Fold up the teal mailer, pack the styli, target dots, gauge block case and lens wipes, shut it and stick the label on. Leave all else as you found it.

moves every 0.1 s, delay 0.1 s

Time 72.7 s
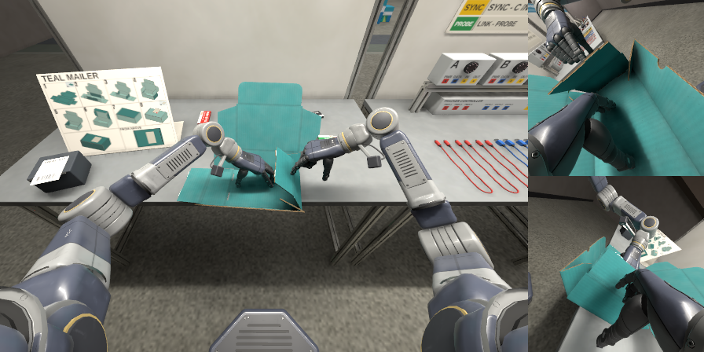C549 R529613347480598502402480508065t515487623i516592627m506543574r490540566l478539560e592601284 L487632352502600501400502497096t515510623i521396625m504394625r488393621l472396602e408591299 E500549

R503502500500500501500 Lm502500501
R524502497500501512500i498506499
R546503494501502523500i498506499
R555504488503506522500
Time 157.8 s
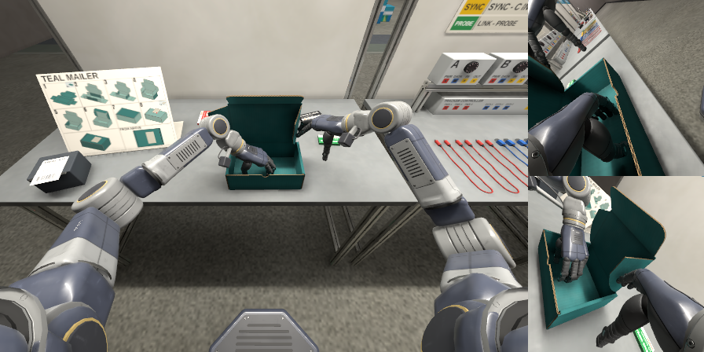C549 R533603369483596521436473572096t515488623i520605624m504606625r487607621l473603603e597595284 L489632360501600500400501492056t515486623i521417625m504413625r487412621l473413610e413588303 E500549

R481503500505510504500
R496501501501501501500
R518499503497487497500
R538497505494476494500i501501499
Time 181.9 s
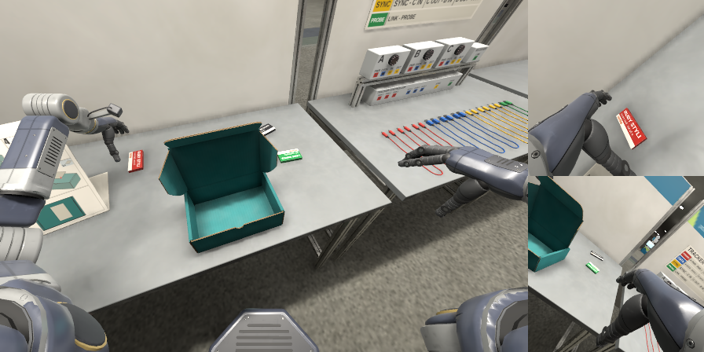C549 R578579309486594531460466585096t515488623i521605624m504607625r487607621l472602603e608605231 L373610378501600502531502405096t515529613i521378614m504378615r487377611l471381590e381585276 E500549

L491542515500495501500
L496536505501498501500
L499522500
L499509499
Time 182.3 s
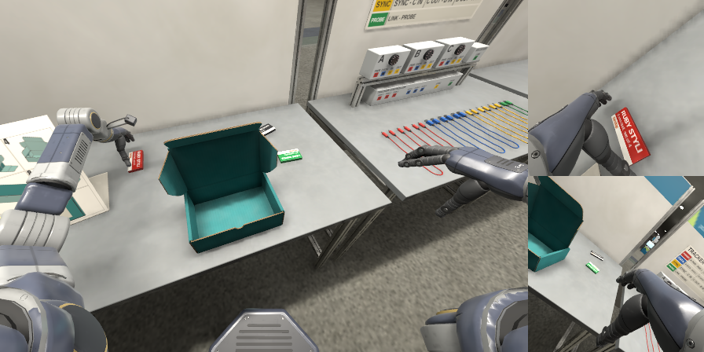C549 R578580309486594531460466585096t515488623i521605624m504607625r487607621l472602603e608605231 L369625385500600500537500407096t515529613i521378614m504378615r487377611l471381590e388586283 E500549

hold
L500499499
hold
L500501499t500497502i500503502m500503502r500503502l500503503
L500508498
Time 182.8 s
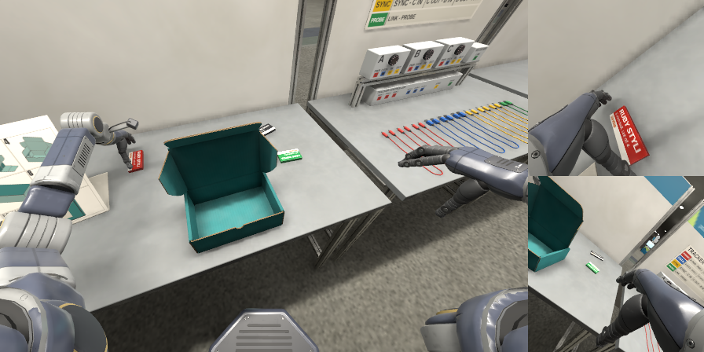C549 R578580309486594531460466585096t515488623i521605624m504607625r487607621l472602603e608605231 L369627385500600500537500407096t515529613i521378614m504378615r487377611l471381590e388587283 E500549

L500515498t500497502i500505503m500505503r500505504l500505504
L499516498t500497502m500503503
L500513499m500502502
L500507499t500497502i500501501
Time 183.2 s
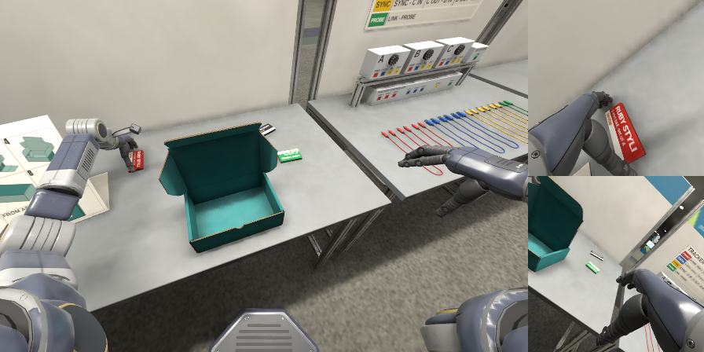C549 R578580309486594531460466585096t515488623i521605624m504607625r487607621l472602603e608605231 L369632384500600500537500407096t515525616i521383617m504383619r487382615l472386595e389590282 E500549

Lt500496502i500503502m500502501
Lt500501499i500501500m500501500
Lt500501500l501501501
Lt500498502i500503503m500504503r500505503l500503503
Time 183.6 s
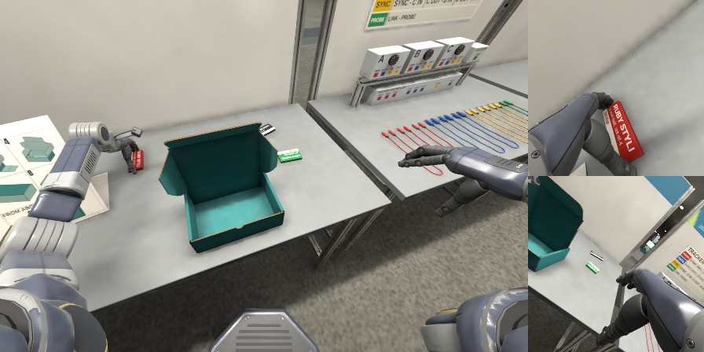C549 R578580309486594531460466585096t515488623i521605624m504607625r487607621l472602603e608605231 L369634384500600500537500407096t515521618i521386619m504384620r487383616l471386595e389591282 E500549

Lt500489506i500509506m500511506r500512506l500510508
Lt500489505i500513506m500512505r500512505l500511508
Lt500493503i500509504m500507503r500504503
Lt500500499i500502501m500506502r500504501
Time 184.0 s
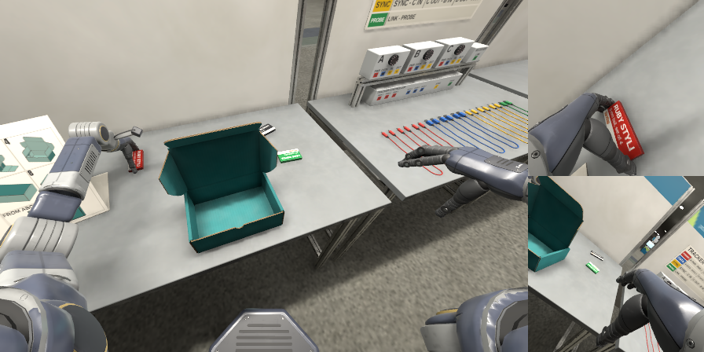C549 R578580309486594531460466585096t515488623i521605624m504607625r487607621l472602603e608605232 L369633385500600501537501407096t515516621i521392623m504389624r487393621l472395602e389591282 E500549

Lm500506501
Li500501500
Lt501500500r500499500
hold
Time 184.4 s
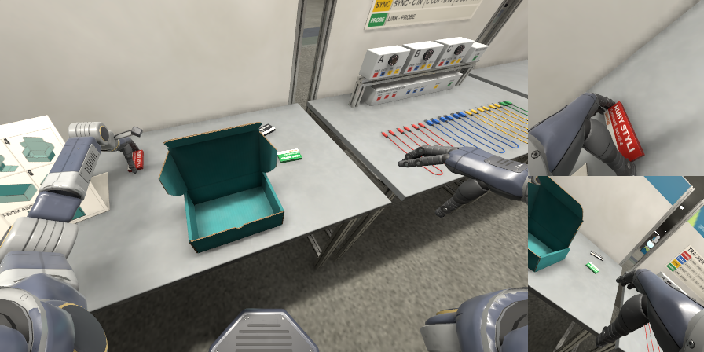C549 R578580309486594531460466585096t515488623i521605624m504607625r487607621l472602603e608605232 L368633385500600502537502407096t515518620i521393624m504392624r487396622l472398604e389591282 E500549

Lm500503501
Lt500496501i500503501m500499500
Lt499487504i500507503m500501501r500502500
Lt499478505i500512504m500504501r500503501
Lt500476505i500514504m500506501r500503501
Li499516504m500508501r501504501l500501500
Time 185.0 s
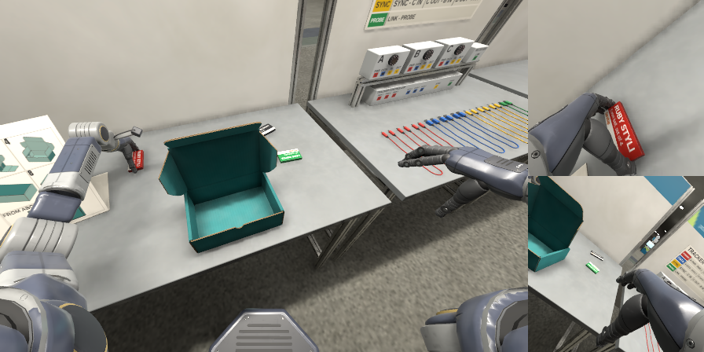C549 R578580309486594531460465585096t515488623i521605624m504607625r487607621l472602603e608605232 L368633385500600502537502407096t515515621i521393624m504392624r487396622l472398604e389591282 E500549

Lt501481504i498519505r501503501
hold
hold
hold
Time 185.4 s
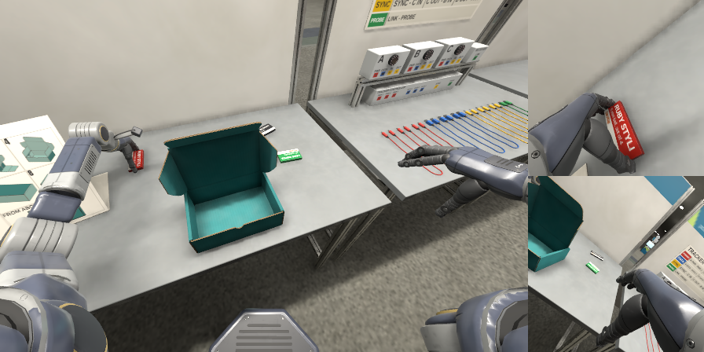C549 R578580309486594531460466585096t515488623i521605624m504607625r487607621l472602603e608605232 L368633385500600502537502407096t515514622i522393624m504393624r487397623l472399604e389591282 E500549

Lr501500500
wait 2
L500479497e495488502
L501455495e490478502
L506447490500502500500e488481495
L512455480502506500500
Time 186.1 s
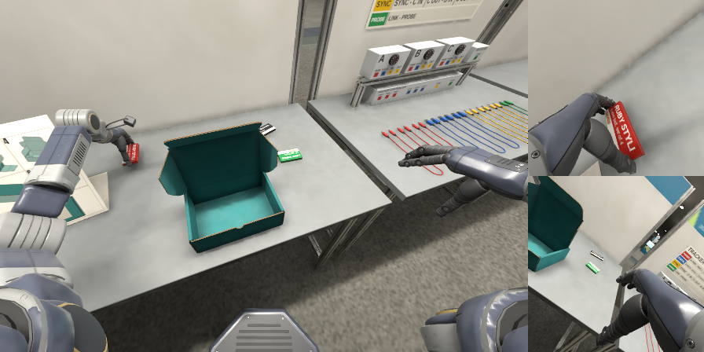C549 R578579309486594531460466585096t515488623i521605624m504607625r487607621l472602603e608605231 L369621383500600501537501407096t515515622i521393624m504394624r487397622l472399604e387586282 E500549

L518464468504510500500
L523473458505513499500
L526477453506514499500e488518460
L527478453506514499500t500483503i498515504m500505501e491516461
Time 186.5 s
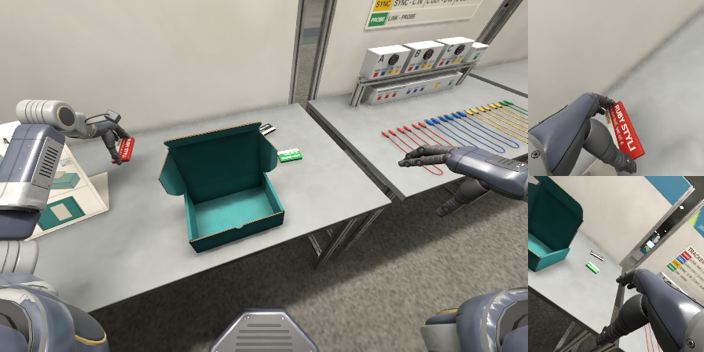C549 R578579309486594531460466585096t515488623i521605624m504607625r487607621l472602603e608605231 L377606369501600508522507403096t516514622i521393624m504394624r487397622l472399604e380588271 E500549

L528479452506515499500t500485503e495514464
L528479452506515499500r502501500
L527478452506515500500t499487502i498517505
L527478453505515500500i498518505
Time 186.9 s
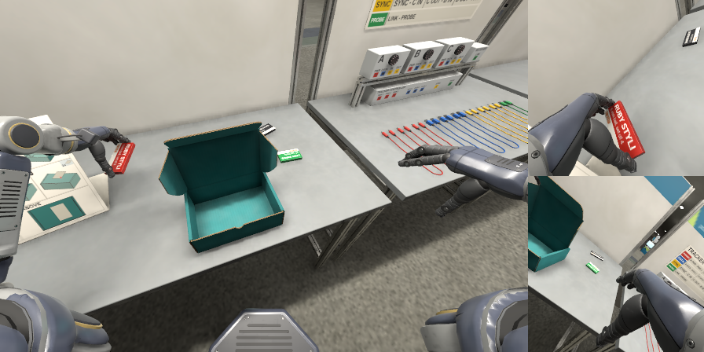C549 R578579309486594531460466585096t515488623i521605624m504607625r487607621l472602603e608605232 L389597349503598517501517401096t516514622i521392623m504393624r487396622l472399604e378595254 E500549

L527478453505515499500t498488502
L527479452506515499500i499515504e504509473
L527479452506515499500e504508474
L527478452506515499500e505507478
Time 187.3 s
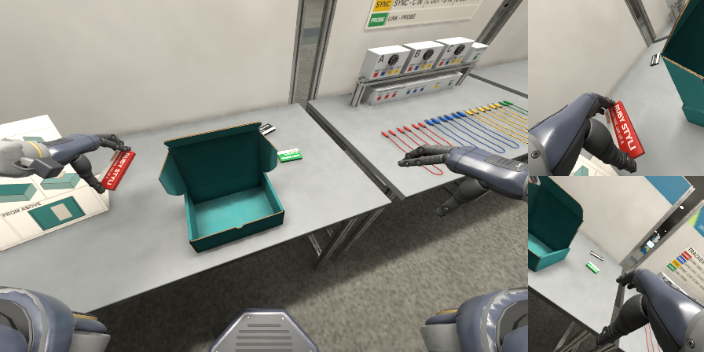C549 R578579309486594531460466585096t515488623i521605624m504607625r487607621l472602603e608605232 L401588329507597525479526406096t516514622i521394624m504393624r487396622l472399604e379601241 E500549

L527478453506515499500t498489502i499507501m501516502r501503500l500502501e505506481
L525480456505514499500t500504500i501489497m500501500r499500499l500501501e505504484
L516488472503509499500t501505500m500497500e503502491
Lt501506499
